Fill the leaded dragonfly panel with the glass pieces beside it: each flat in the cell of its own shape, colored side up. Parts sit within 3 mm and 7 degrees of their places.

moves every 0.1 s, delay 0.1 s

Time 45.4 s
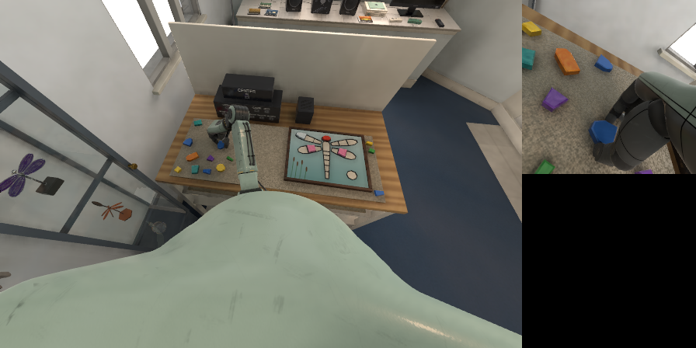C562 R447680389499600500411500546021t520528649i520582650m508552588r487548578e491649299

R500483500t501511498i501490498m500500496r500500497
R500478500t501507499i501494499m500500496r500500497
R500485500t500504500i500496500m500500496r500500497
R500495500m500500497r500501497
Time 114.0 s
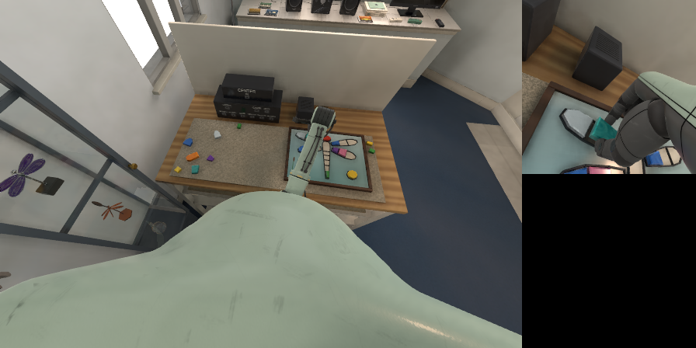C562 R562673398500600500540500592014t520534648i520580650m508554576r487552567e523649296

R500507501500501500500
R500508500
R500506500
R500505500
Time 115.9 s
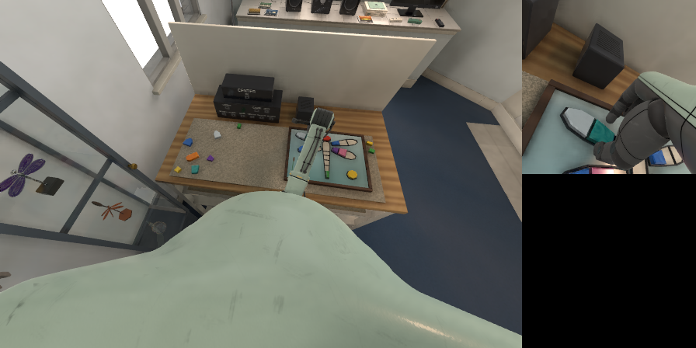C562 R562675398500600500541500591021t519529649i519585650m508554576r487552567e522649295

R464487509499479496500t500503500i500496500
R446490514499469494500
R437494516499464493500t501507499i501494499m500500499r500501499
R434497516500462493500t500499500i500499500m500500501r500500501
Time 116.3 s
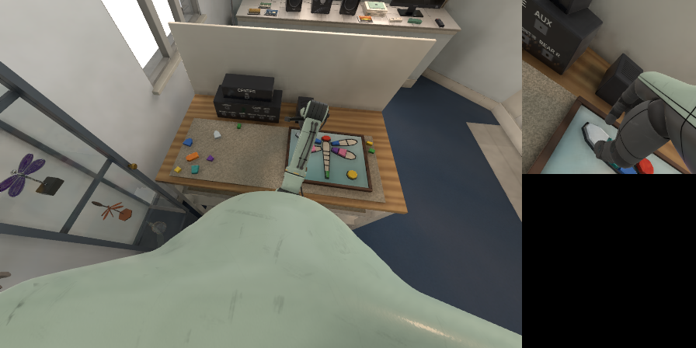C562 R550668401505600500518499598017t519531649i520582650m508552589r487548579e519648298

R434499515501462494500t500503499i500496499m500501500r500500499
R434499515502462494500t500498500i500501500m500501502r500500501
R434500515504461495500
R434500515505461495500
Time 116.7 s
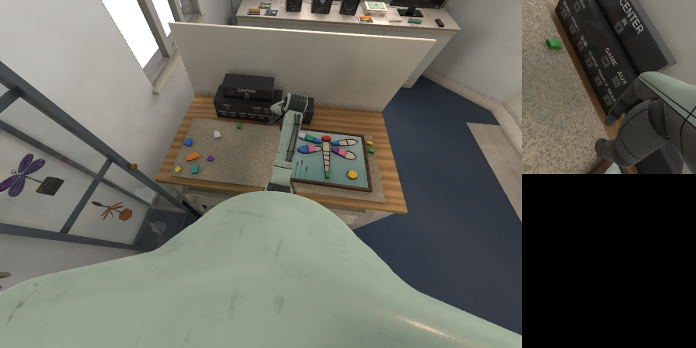C562 R518667409516598508455501589012t520534648i520578649m508553589r487548579e512646304

R435500515505462496500
R437501515505462497500
R441506514506464498500
R448510512506468499500
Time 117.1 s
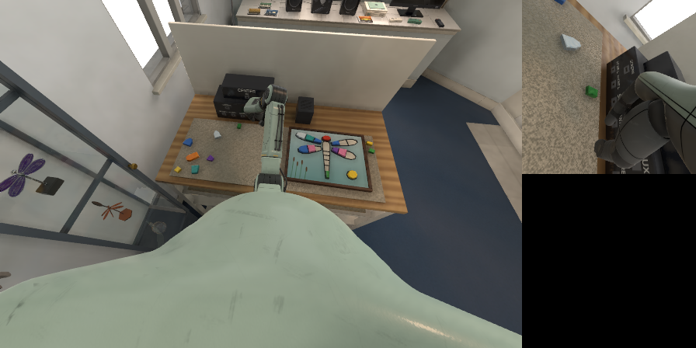C562 R490667416514596524413501549015t520533648i521580650m508553590r487549580e505640312

R465511508504478500500
R482510504502489501500
R494507501501495501500
hold
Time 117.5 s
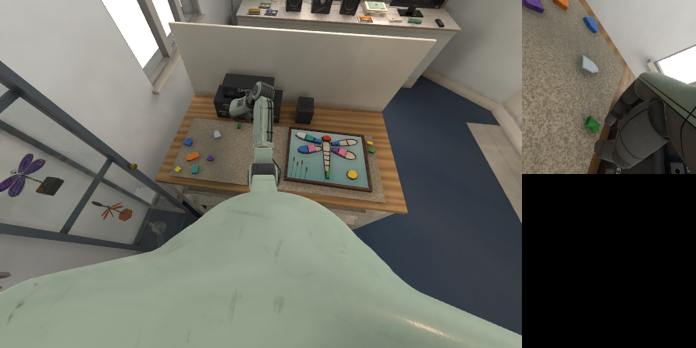C562 R473671420506594533401501516015t520533648i521580650m508553590r487549580e501635317

R500500501
hold
R499500500
R495502500
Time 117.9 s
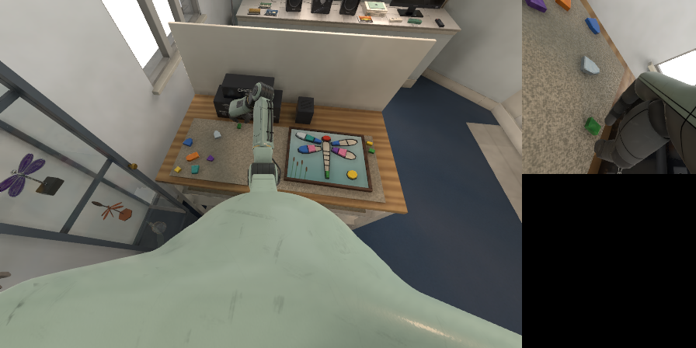C562 R472672420505594534401500515015t520533648i521580650m508553590r487549580e501635318

R490506501
R489510502
R492513502
R496514501
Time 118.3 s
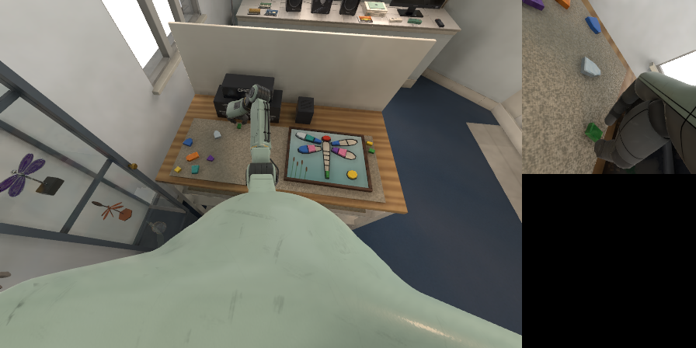C562 R469675421505594534401500515015t520533648i521580650m508553590r487549580e499635318

R499513500
R500509500t500504501i500497501
R500506499t500507501i501493501
R500503500t500510500i501490500
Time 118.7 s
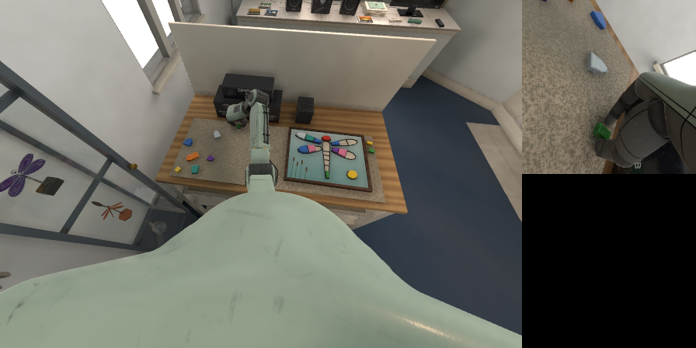C562 R468680421505594534401500515012t520535649i521579650m508553590r487549580e499635317

Rt500505500i501493500
Ri501494499
Rt500504499i501493498m500500499r500500499
R502498500t500508497i501489496m500499496r500500497
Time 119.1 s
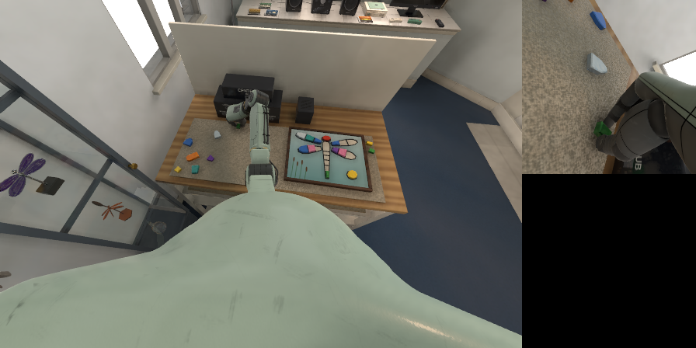C562 R468680421505594534401500515006t520539649i521575651m508553590r487549580e499635317

R501492500t501511496i502487496r500500496
R500483500t501510497i502491497m500500496
R500478499t501507498i501495499m500500496r500500497
R500485500t500505499i500496499m500500496r500500497
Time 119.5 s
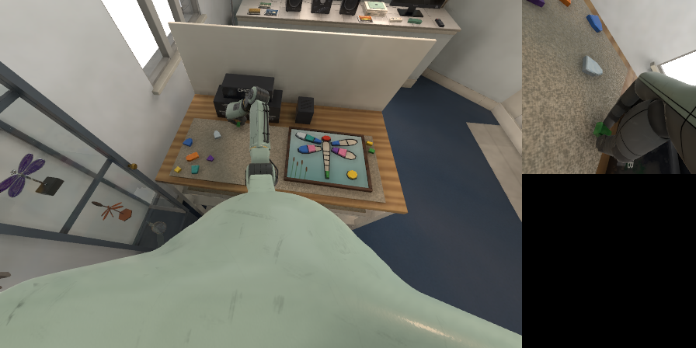C562 R468676421505594534401500515004t520539649i521573650m508552586r487549576e499635317

R500495500m500500496r500500497
Rr500501498
hold
R501499500t501506499
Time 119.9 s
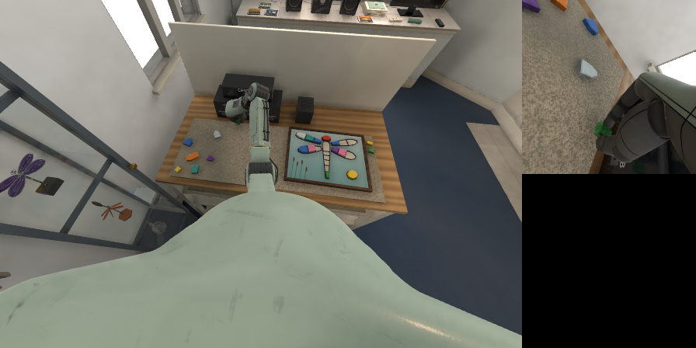C562 R468672421505594534401500515005t519539649i521574651m508553581r487549572e499635318

R507494497500503500500
R516489493500507500500
R532488486500513500500
R546490481500519500500t501507498i501493498
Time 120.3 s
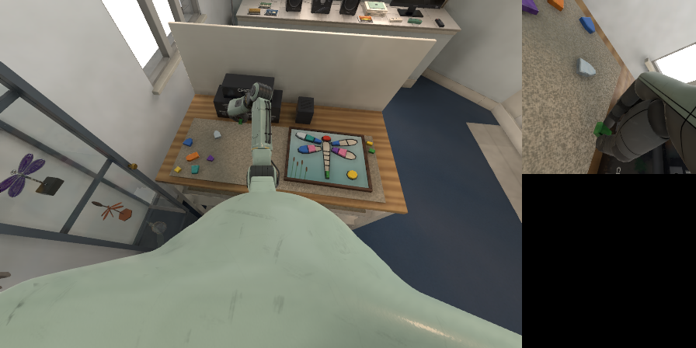C562 R473669419508594533403500522005t520540649i521574651m508553581r487550572e500636316

R555495477500524500500t501508498i501492498m500501498r500501498
R559498476500525500500t501509497i501491497m500501497r500501497
R560500475499525500500t501510497i501490497
R560500475499526499500t501511497i502489497m500500498r500501498
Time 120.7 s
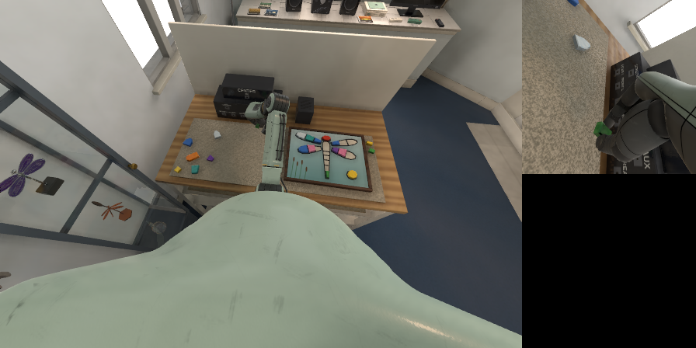C562 R495667410517594530414499551005t520540649i521574650m508554579r487551570e506646303

R561501476499526499500m500500498
R561501476500526499500
R561500476500526499500r500500499
R561500476499526499500
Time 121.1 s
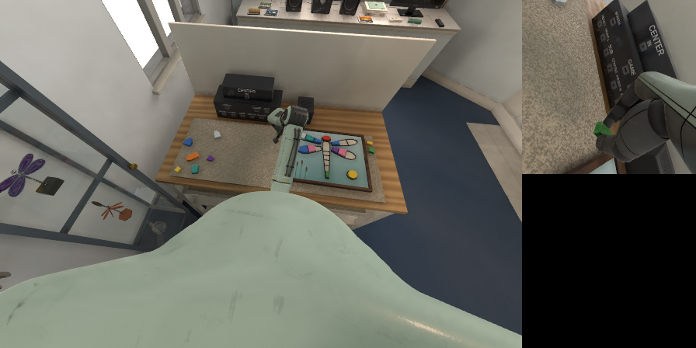C562 R522667399527594521440499580005t520540649i521574650m509554576r487552568e512653292

R562500476499526499500
R562501476499526499500
R561502476499526499500
R561502477500526499500
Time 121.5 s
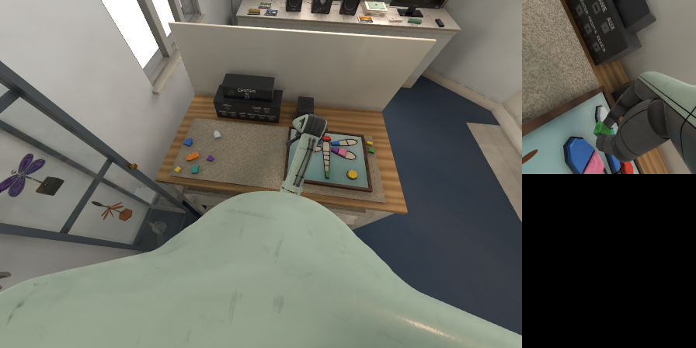C562 R553667386532594507480500598005t520540649i521574650m509554576r487551567e516655286

R558505478500524499500
R552509480499522499500
R537511487499515498500
R520511493500508498500
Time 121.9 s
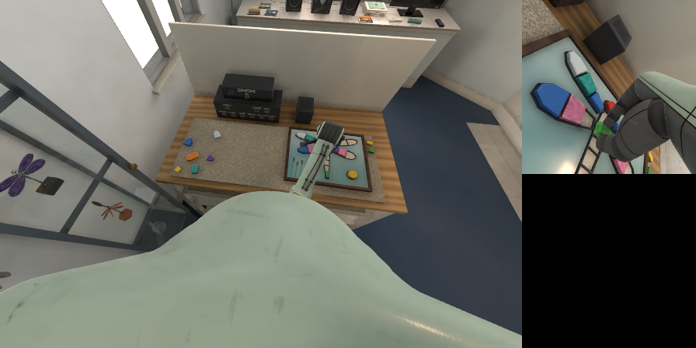C562 R577670377533594495515500599005t520540649i521574650m509554576r487551567e521655283

R508507497500504499500
Rt502509497i501491497
Rt501506498i500495498
Rt501505499i500496499m500500502r500500502
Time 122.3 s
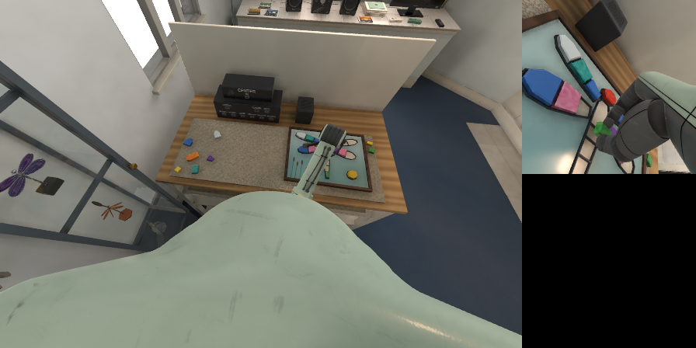C562 R580672375533594493520500598005t520540649i521574650m509554576r487551567e521655282

R500501500m500500503r500499503
R500504500500499500500m500499503r500499503
R501507499500497500500i501494499
R501508499
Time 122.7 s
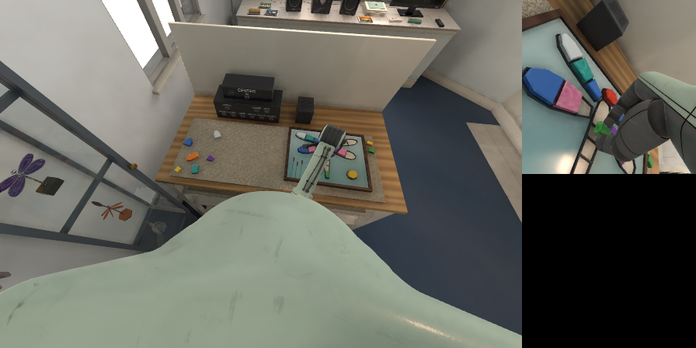C562 R580674375533594494518500598005t520540649i521575651m509553579r487550570e521656282

R500508499
R500506500
R500505500
R500503500m500500501r500500501
